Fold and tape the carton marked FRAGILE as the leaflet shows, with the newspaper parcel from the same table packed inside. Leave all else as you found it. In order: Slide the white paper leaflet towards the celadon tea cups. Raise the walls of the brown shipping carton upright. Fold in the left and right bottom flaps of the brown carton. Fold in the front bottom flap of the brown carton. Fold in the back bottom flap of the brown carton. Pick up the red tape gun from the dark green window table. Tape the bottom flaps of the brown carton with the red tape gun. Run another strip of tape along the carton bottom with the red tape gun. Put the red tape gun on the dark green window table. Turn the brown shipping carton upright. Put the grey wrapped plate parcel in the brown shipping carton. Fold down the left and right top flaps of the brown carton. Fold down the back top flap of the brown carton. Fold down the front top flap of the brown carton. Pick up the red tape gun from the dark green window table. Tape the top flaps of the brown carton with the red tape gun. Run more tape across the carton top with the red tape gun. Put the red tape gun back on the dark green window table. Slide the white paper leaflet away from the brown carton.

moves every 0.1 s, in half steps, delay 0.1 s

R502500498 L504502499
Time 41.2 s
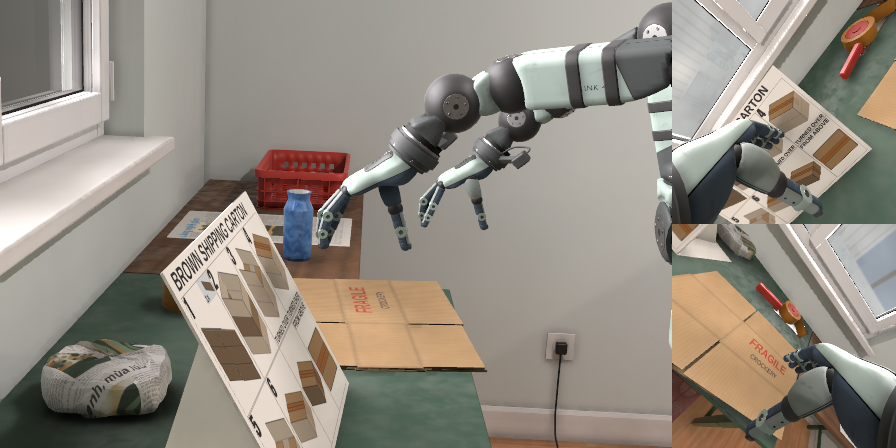C513 R553590661500600500400500507081t513490603i518589604m503589605r489590602e626507622 L510572551500600499600500494081t513510603i518411604m503411605r489410602e603512517

R502496498 L504498499
R504488499e477492507 L502488498e477500509
R504474499e477478507 L502474498e477484509
R504462499e477466507 L504462499e477474507
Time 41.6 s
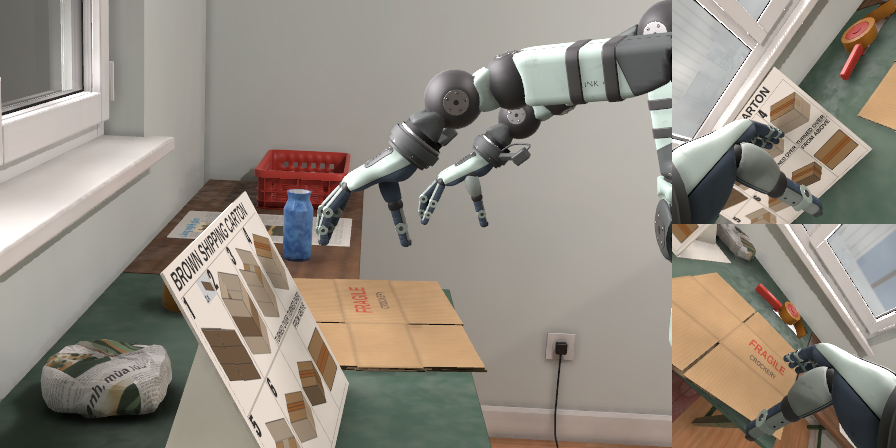C513 R553587661500600500400500507081t513490603i518589604m503589605r489590602e626504622 L510569551500600499600500494081t513510603i518411604m503411605r489410602e603509517

R502452498e481464506 L504454497e477470507
R502448498e483462506 L504450497e479470509
R502450500e483464506 L502454498e478470511
R504450501e483464506 L502458498e476472511
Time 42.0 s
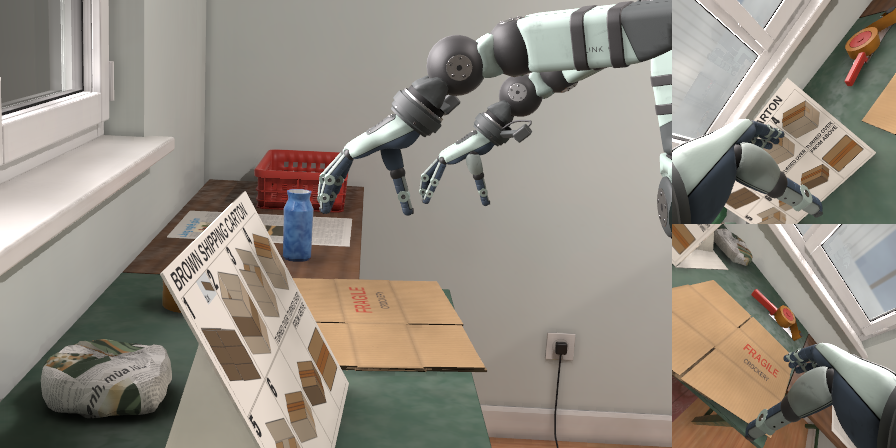C513 R553577661501600500400501507081t513490603i518589604m503589605r489590602e626495621 L510558551500600499600500494081t513510603i518411604m503411605r489410602e604500517

R504456499e481464508 L504464499e475474509
R502456498e483464508 L504464499e475472507
R502454498e483464508 L504462499e475472509
R504452499e481464506 L504462499e475472509
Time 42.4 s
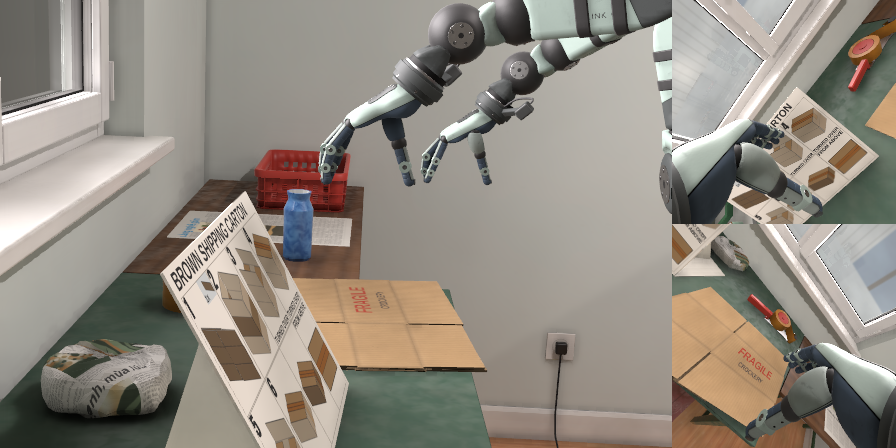C513 R553569661501600500400501507081t513490603i518589604m503589605r489590602e626486621 L510550551500600499600500494081t513510603i518411604m503411605r489410602e604491517

R504450499e483462506 L504460499e475472509
R502452498e483462508 L504460497e475472509
R502452498e483464508 L504462497e475472509
R502452498e483464508 L502462498e475472509
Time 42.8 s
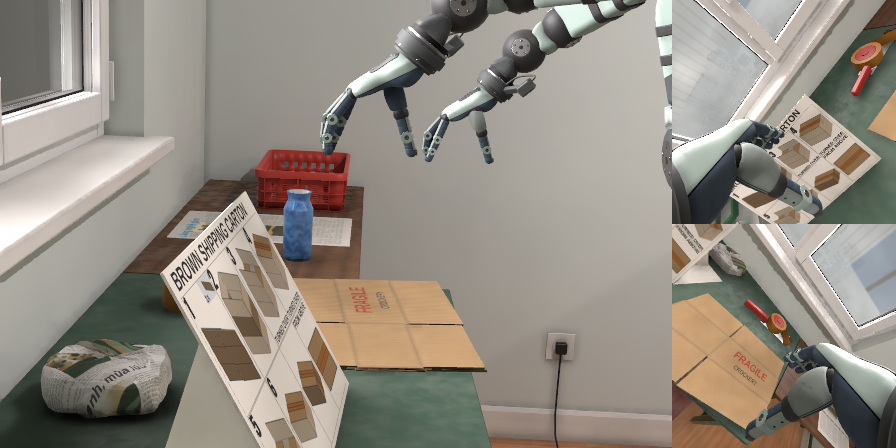C513 R553560661501600500400501507081t513490603i518589604m503589605r489590602e626477621 L510541551500600499600500494081t513510603i518411604m503411605r489410602e604482517

R504454501e481464508 L502464498e473474509
R504460501e477464509 L504470499e471474508
R502474498e477476509 L504484499e471484508
hold
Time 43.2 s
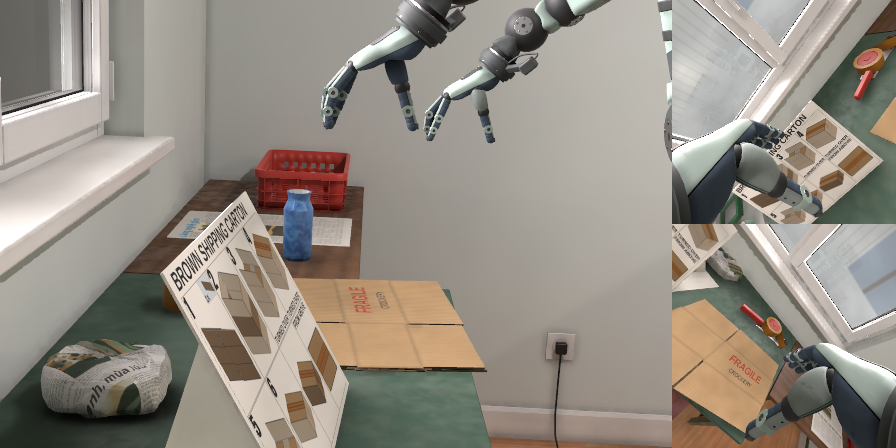C513 R553552661500600500400500507081t513490603i518589604m503589605r489590602e626469622 L510534551500600499600500494081t513510603i518411604m503411605r489410602e603474517

hold
hold
hold
hold
B502501500
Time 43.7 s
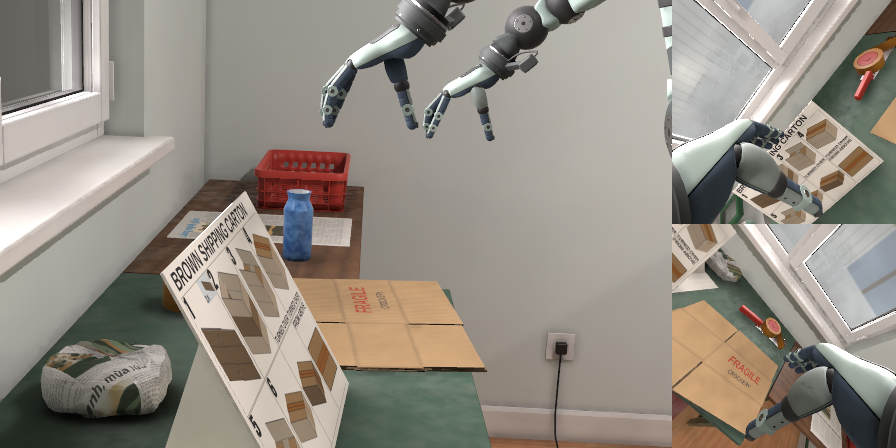C513 R552552661500600500400500507081t513490603i518589604m503589605r489590602e626469622 L510534551500600499600500494081t513510603i518411604m503411605r489410602e603474517

B508503500
B518507500
B529511500
R495504495 B538514500
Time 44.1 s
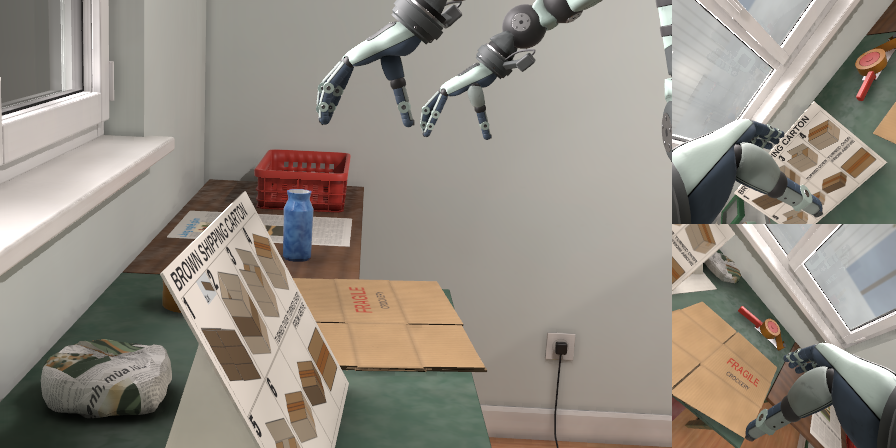C513 R548551660499600500400499507081t513490603i518589604m503589605r489590602e619469619 L506534550500600499600500494081t513510603i518411604m503411605r489410602e595474514

B544516500
B548518500
B549519499
L492504503 B548518499
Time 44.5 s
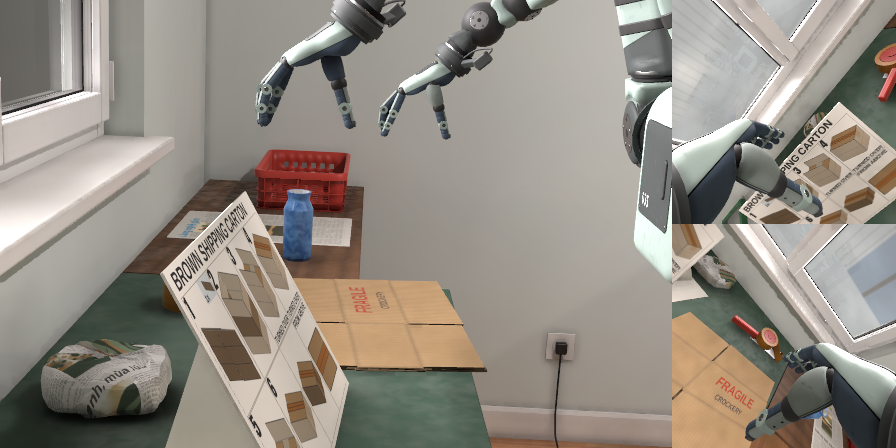C513 R529551653499600500400499507081t513490603i518589604m503589605r489590602e596469614 L486534543500600500600500494081t513510603i518411604m503411605r489410602e573475509

B544516500
B538514500
B530511500
B520507500
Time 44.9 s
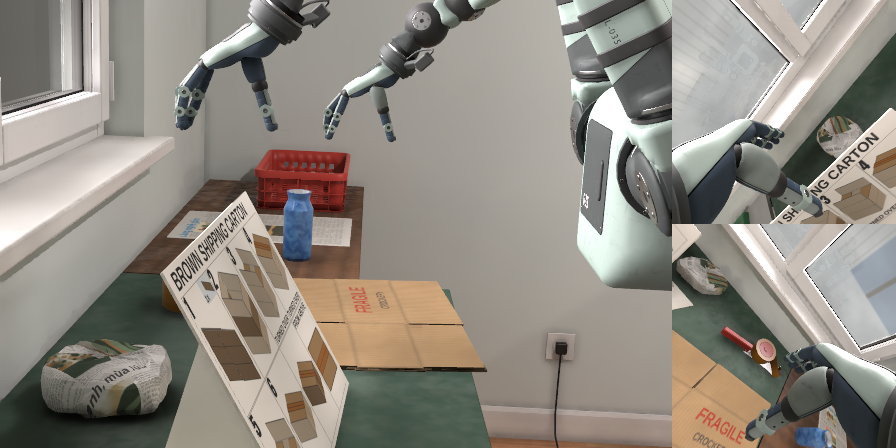C513 R507553648500600500400500507081t513490603i518589604m503589605r489590602e578469609 L465535538501600500600499493081t513510603i518411604m503411605r489410602e555475504

B509503500
hold
hold
hold
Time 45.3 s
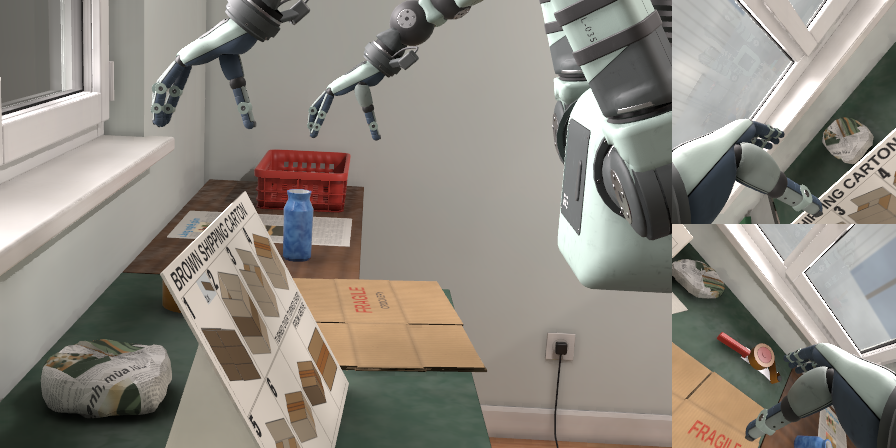C513 R505552647500600500400500507081t513490603i518589604m503589605r489590602e576469608 L463534537500600500600500493081t513510603i518411604m503411605r489410602e553475503

hold
hold
hold
hold
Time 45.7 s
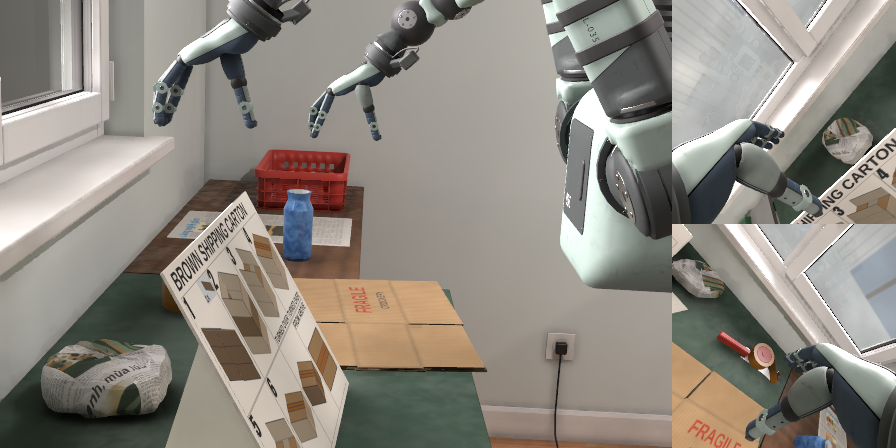C513 R505552647500600500400500507081t513490603i518589604m503589605r489590602e576469608 L462535537500600499600499493081t513510603i518411604m503411605r489410602e552475503

hold
hold
L499514480500502486500t500499500i500501500m500501500r500501500
L495530463498502469500t500496501i500504501m500504500r500505500
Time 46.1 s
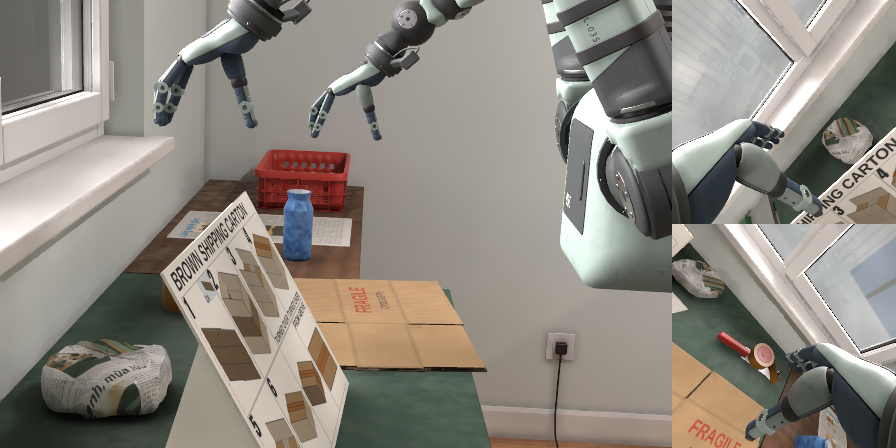C513 R505552647500600500400500507081t513490603i518589604m503589605r489590602e576469608 L463535537501600499600498493081t513510603i518411604m503411605r489410602e551476503

L491536459497502463500t500493501i500507501m500508500r500508500
L491534461497502463500t500490501i500509501m500510500r500510500
L493530463499504464500t500489500i500510500m500511500r500510500
L498532466498504466500t500489500i500511500m500511500r500511500
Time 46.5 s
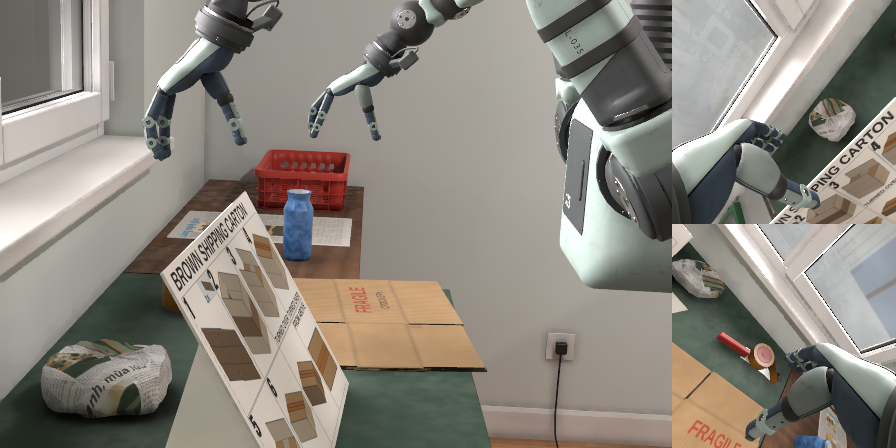C513 R505552647500600500400500507081t513490603i518589604m503589605r489590602e576469608 L461543528529596497595471492069t513501605i518420606m503420605r490420602e541483504

L515548478499502480500t500489500i500511500m500511500r500511500
L529560492499500494500t500495500i500502500m500501500r500506500
L525538497t501480497i500509499m500505499r500505500
L512512498t500498500i500502500m500502500r500502500
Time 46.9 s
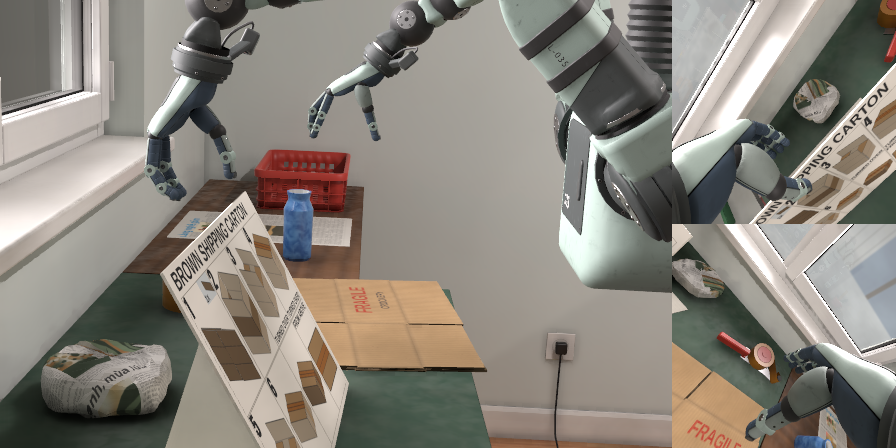C513 R505552647500600500400500507081t513490603i518589604m503589605r489590602e576469608 L465554524541591496591459491046t513488604i518431605m503429605r490431602e538485502

Lt500499500i500504500m500505500r500503500
hold
L500502498i500501500
L508514499m500501500
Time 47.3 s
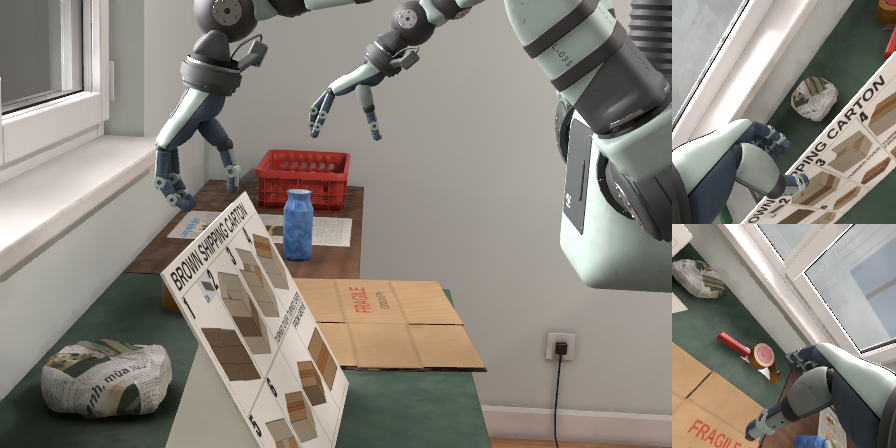C513 R505552647500600500400500507081t513490603i518589604m503589605r489590602e576469608 L465554524541591496591459491040t513486604i518434605m503433605r490434602e538485502

L516530498
L518538498
L516540498
L516542498500498500500
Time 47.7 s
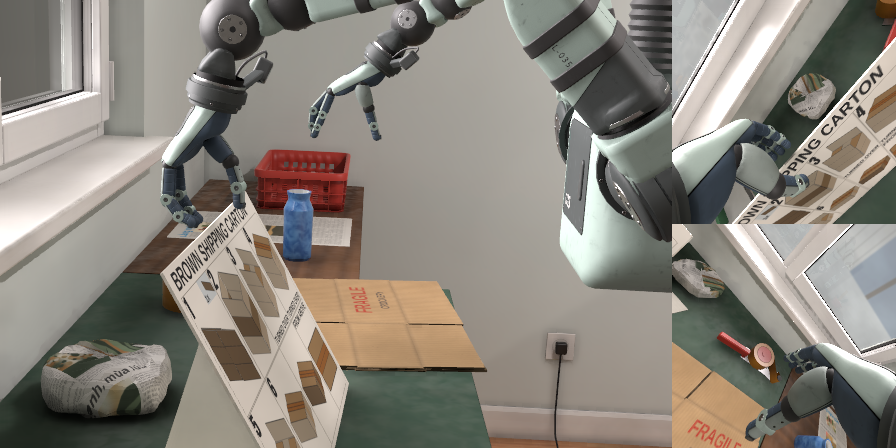C513 R505552647500600500400500507081t513490603i518589604m503589605r489590602e576469608 L467561524540591496591459491040t513487604i518434605m504434605r490434602e538485500

L515538496
L511522495
hold
hold
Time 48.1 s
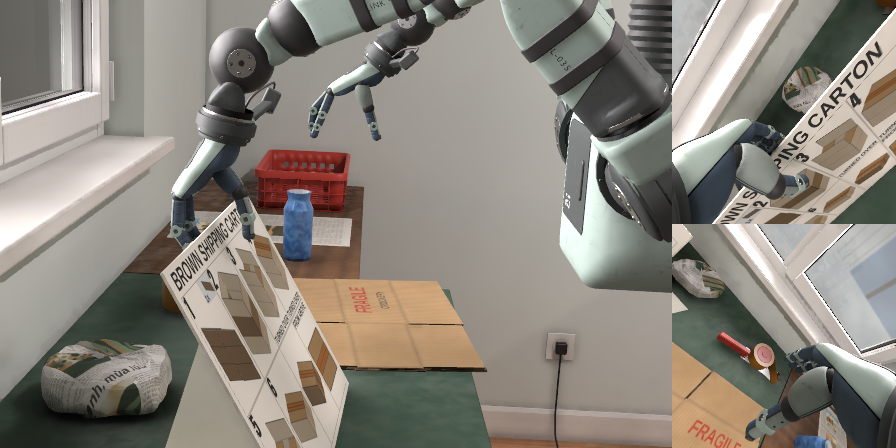C513 R505552647500600500400500507081t513490603i518589604m503589605r489590602e576469608 L470567524541591496591459492040t513487604i518434605m504434605r490434602e537486498

L502498500t500499500i500502500m500502500r500502500
Lt500495500i500505500m500505500r500505500
Li500505500r500505500
Li500505500m500505500r500505500
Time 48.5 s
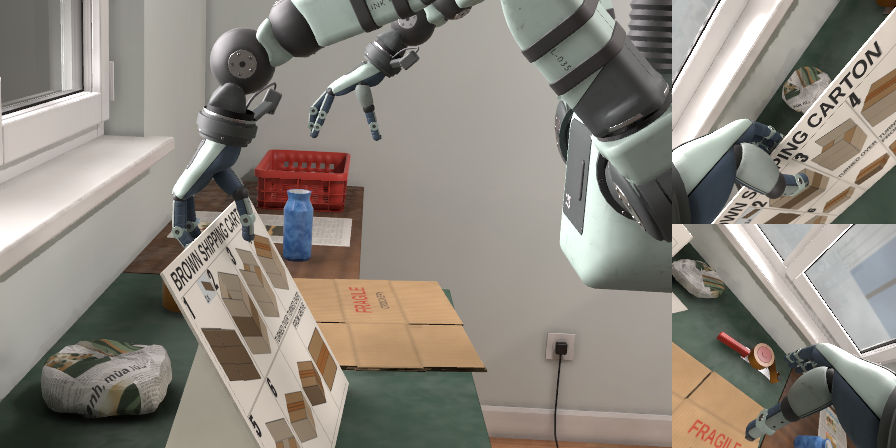C513 R505552647500600500400500507081t513490603i518589604m503589605r489590602e576469608 L470567524541591496591459492033t513483604i518438605m504438605r490438602e537486499

Lt500496500i500505500m500505500r500505500
Li500505500m500505500r500505500
Lt500496500i500505500m500505500r500505500
Lt500496500i500505500m500505500r500505500
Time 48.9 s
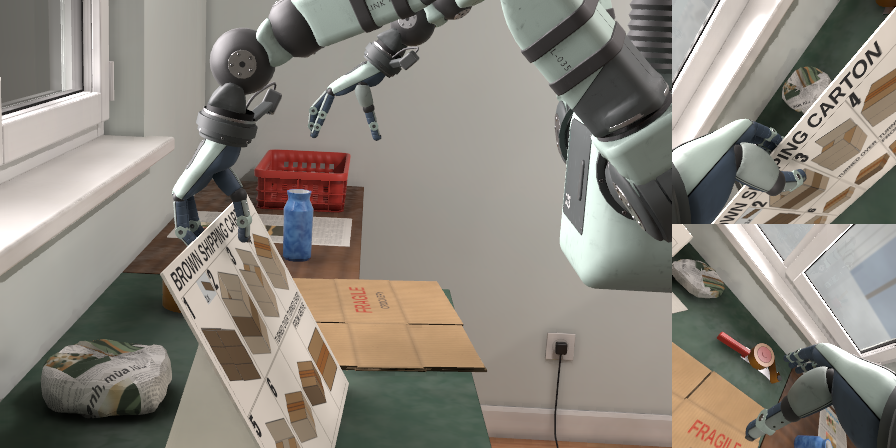C513 R505552647500600500400500507081t513490603i518589604m503589605r489590602e576469608 L470567524541591496591459492023t513480604i518444605m504444605r490444602e537486499

Lt500496500i500506500m500505500r500505500
Lt499496500i500506500m500505500r500505500
Lt499496500i500506500m500505500r500505500
Lt500496500i500500499m500505500r500506500
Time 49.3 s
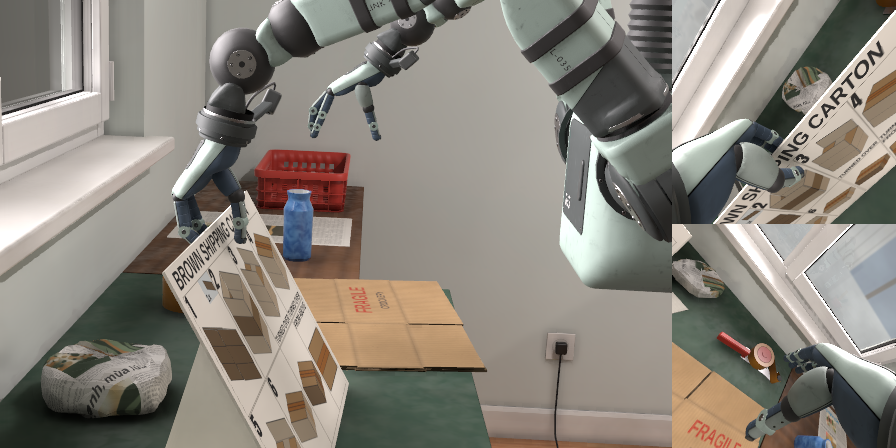C513 R505552647500600500400500507081t513490603i518589604m503589605r489590602e576469608 L469567524541591496591459492013t512475604i518450606m504450605r490449602e537486499

Lt500495500m500505500r500506500
Lt500495500i500498500m500505500r500506500
Lt500495500m500506500r500500499
Lt500495500i500499500
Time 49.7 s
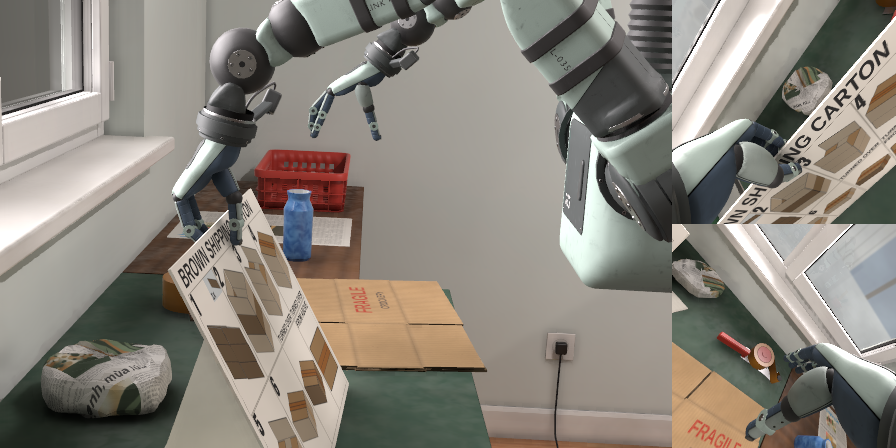C513 R505552647500600500400500507081t513490603i518589604m503589605r489590602e576469608 L470567524541591496591459492005t513469605i518449606m504455606r489455603e537486499

Lt500495500m500501500
Lt501491497i500506499m500504498r500501500
Lt503476488i499515495m501509495r500502499
Lt506465477i499523490m501515491r501505498
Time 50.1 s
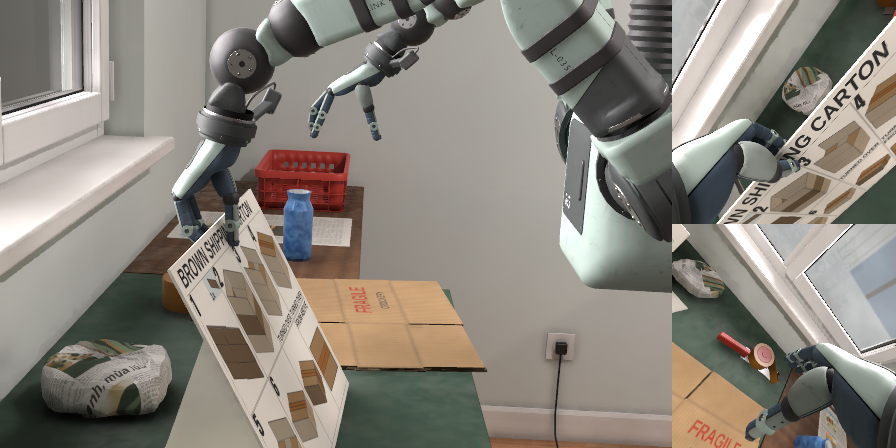C513 R505552647500600500400500507081t513490603i518589604m503589605r489590602e576469608 L470567524541591496591459492000t513465604i517454604m504455607r489453602e537486499

Lt506464474i499520489m501517489r501507497
Lt506464475i499520489m501519489r501506498
hold
hold
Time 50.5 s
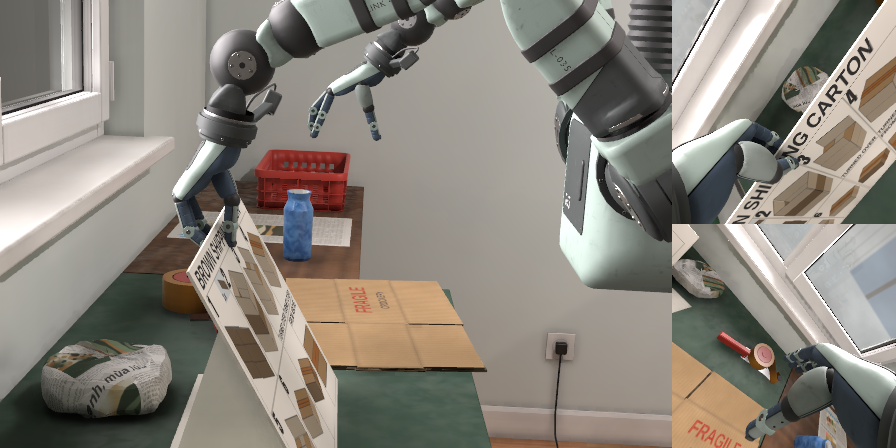C513 R505552647500600500400500507081t513490603i518589604m503589605r489590602e576469608 L470568524541591496591459492000t514464603i518455604m503456606r490456601e537486498

Lm502517489
hold
L502496498
L504484499
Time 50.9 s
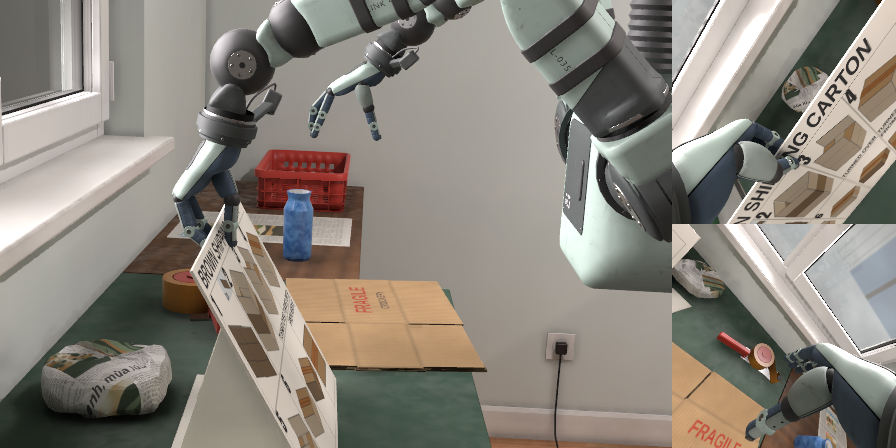C513 R505552647500600500400500507081t513490603i518589604m503589605r489590602e576469608 L470567524541591496591459492000t514464603i518455604m503456606r490456601e537486498

L504472499
L502466500
L502468498
L502478498
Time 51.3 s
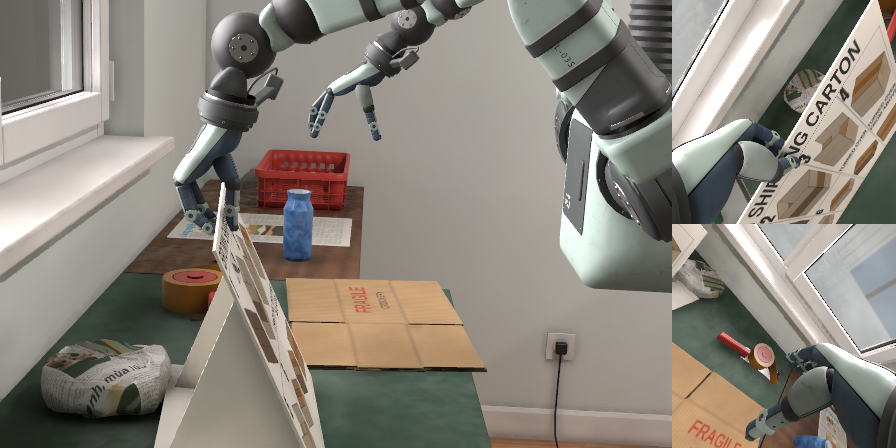C513 R505552647500600500400500507081t513490603i518589604m503589605r489590602e576469608 L470562524541591496591459492000t516464603i518454604m503457605r490458600e539484499

L502490498t501465475i498521488
hold
hold
hold
hold
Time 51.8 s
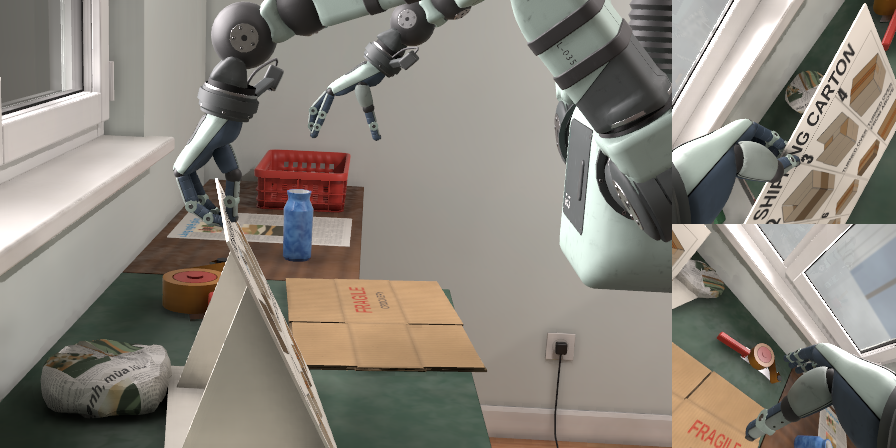C513 R505552647500600500400500507081t513490603i518589604m503589605r489590602e576469608 L470561524541591496591459492000t517463603i518454604m503457605r490458600e540484499

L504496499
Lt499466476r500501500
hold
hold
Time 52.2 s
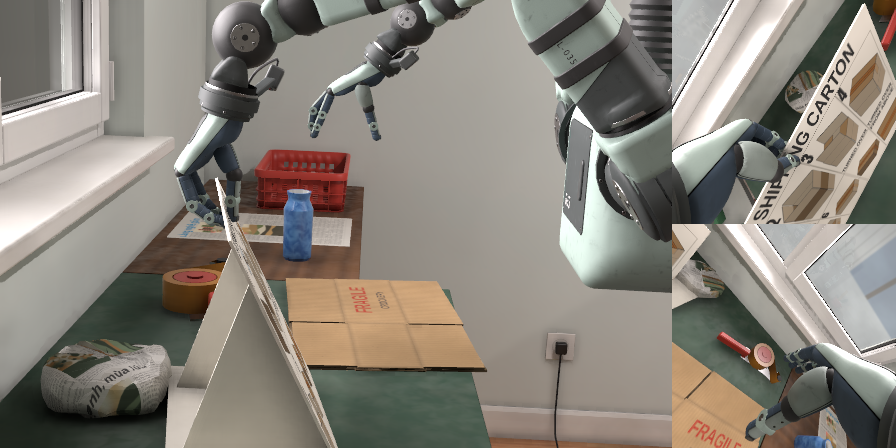C513 R505552647500600500400500507081t513490603i518589604m503589605r489590602e576469608 L470560524541591496591459492000t517463603i518454604m503457605r490458600e540483499

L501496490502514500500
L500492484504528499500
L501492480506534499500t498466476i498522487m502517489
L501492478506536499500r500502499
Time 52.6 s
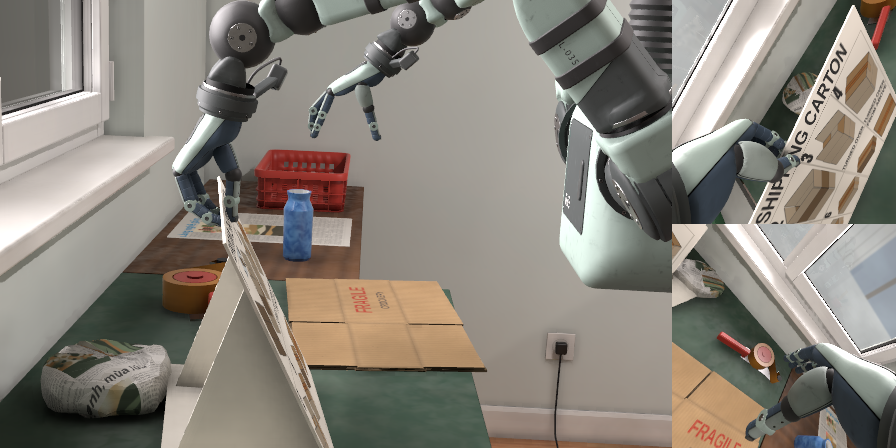C513 R505552647500600500400500507081t513490603i518589604m503589605r489590602e576469608 L470560522540591492589459479000t517463603i518454605m503458605r490459600e540484496

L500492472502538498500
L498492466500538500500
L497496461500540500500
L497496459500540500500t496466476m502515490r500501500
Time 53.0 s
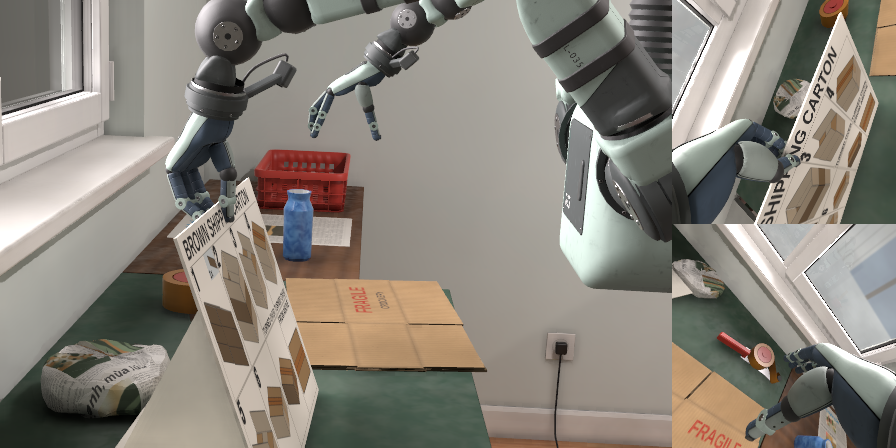C513 R505552647500600500400500507081t513490603i518589604m503589605r489590602e576469608 L469559515537591483579459454000t517463603i518453604m503459605r490461600e540484492

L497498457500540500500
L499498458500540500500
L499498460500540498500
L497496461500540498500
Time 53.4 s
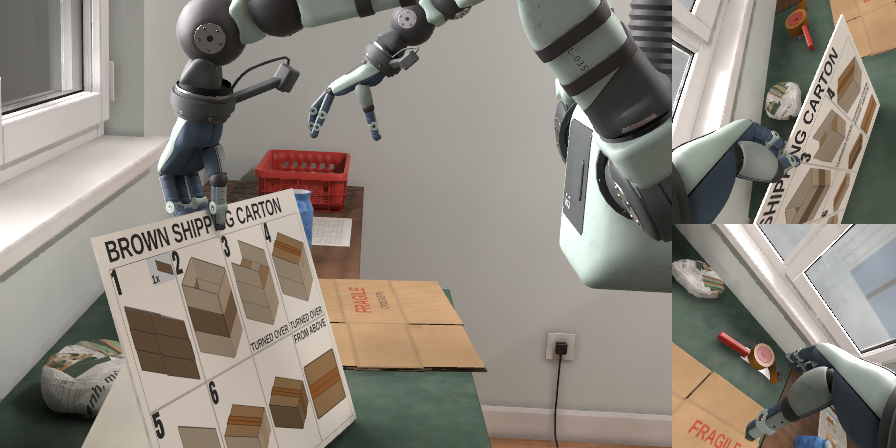C513 R505552647500600500400500507081t513490603i518589604m503589605r489590602e576469608 L468559506530591472561459432000t516463603i518453604m503459605r490461600e538486488

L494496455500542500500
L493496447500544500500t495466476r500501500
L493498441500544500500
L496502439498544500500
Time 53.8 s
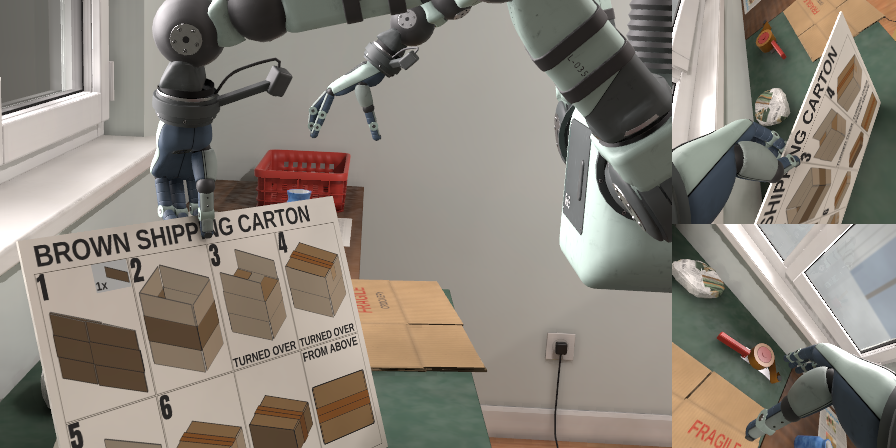C513 R505552647500600500400500507081t513490603i518589604m503589605r489590602e576469608 L466559495520591465535460416000t516463603i518453604m503458605r490462600e535489485

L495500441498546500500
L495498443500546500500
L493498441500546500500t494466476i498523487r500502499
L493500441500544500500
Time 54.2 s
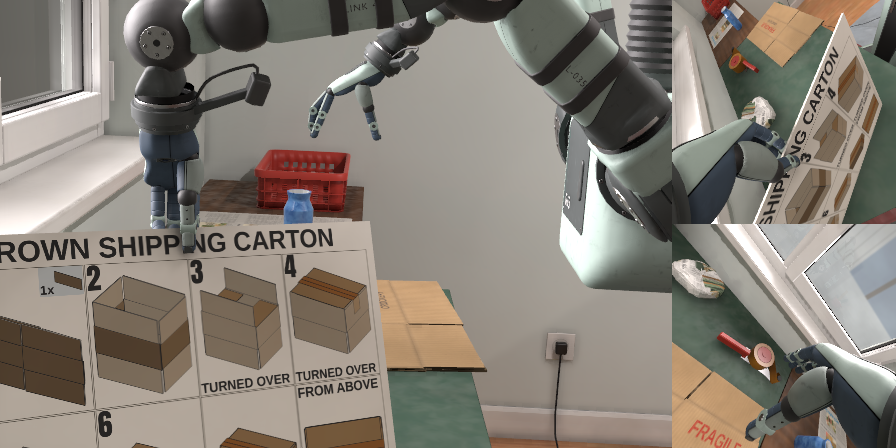C513 R505552647500600500400500507081t513490603i518589604m503589605r489590602e576469608 L464559482506591460505460409000t516463603i518453604m503458605r490462600e532495481

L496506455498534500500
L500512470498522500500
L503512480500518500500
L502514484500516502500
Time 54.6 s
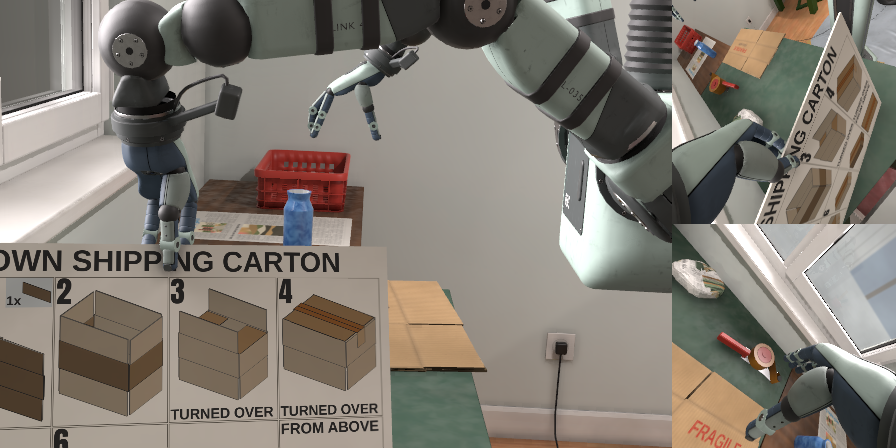C513 R505552647500600500400500507081t513490603i518589604m503589605r489590602e576469608 L463562473497591459483460410000t516464603i518454604m503459605r490462600e529499478

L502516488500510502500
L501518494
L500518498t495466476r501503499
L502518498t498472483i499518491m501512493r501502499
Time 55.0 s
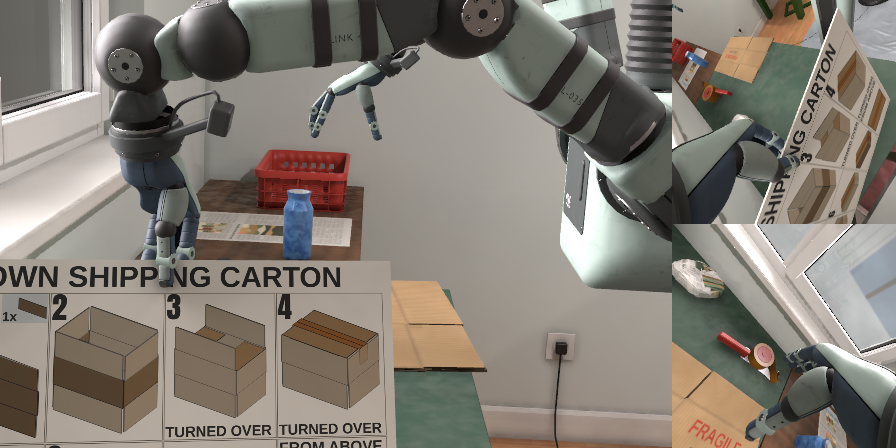C513 R505552647500600500400500507081t513490603i518589604m503589605r489590602e576469608 L462564472494591460477460411000t515463603i518454604m503459605r490462600e528501478

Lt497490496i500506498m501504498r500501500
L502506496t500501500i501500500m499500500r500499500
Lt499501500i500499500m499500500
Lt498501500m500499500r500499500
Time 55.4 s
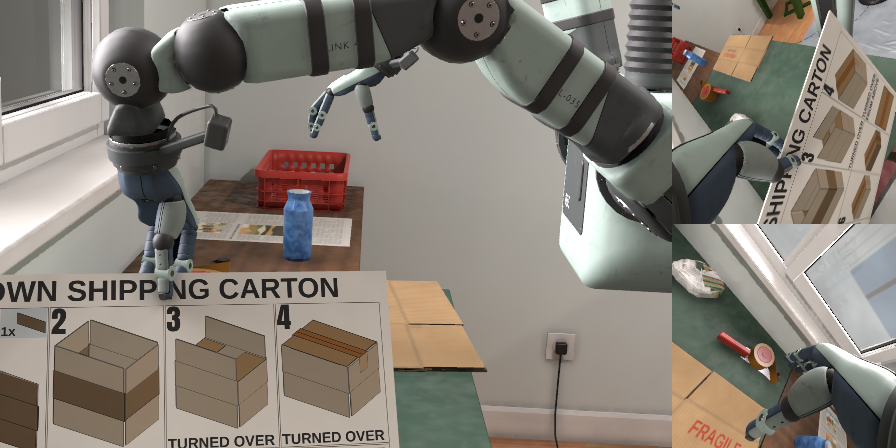C513 R505552647500600500400500507081t513490603i518589604m503589605r489590602e576469608 L462567471494591460477460411000t517465604i518452605m503457606r490462600e528501478

Li500500499m500499499r500498500
Lt499503500i500498500m500497499r499497500
Lt498508500i500493500m500491499r499490501
Lt497513500i500487500m500487500r499485501
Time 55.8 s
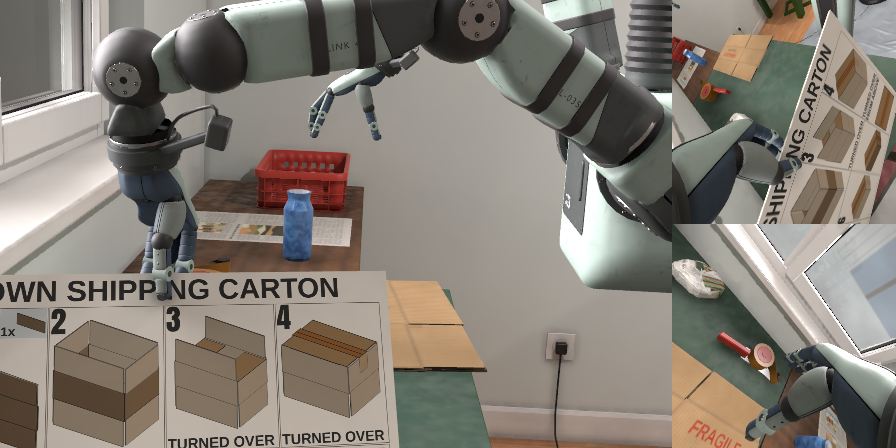C513 R505552647500600500400500507081t513490603i518589604m503589605r489590602e576469608 L462567471494591460478460411005t516469604i518449605m503454605r489457600e528501478

Lt497513500i500487500m500486500r500483502
Lt498512501i500488501m500488501
Li500494500r501490501
Li500499500
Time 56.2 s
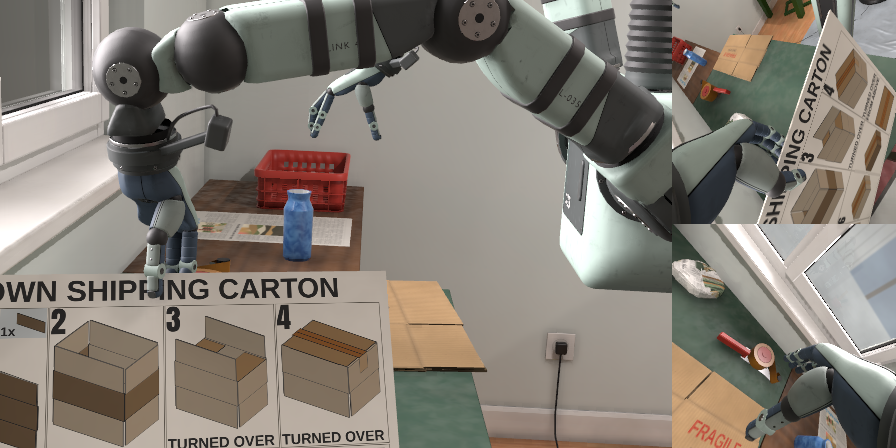C513 R505552647500600500400500507081t513490603i518589604m503589605r489590602e576469608 L462567471494591460478460411035t513483605i518434605m503438605r489440602e528501478

hold
Li500502500
Li500502500
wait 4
L504494502
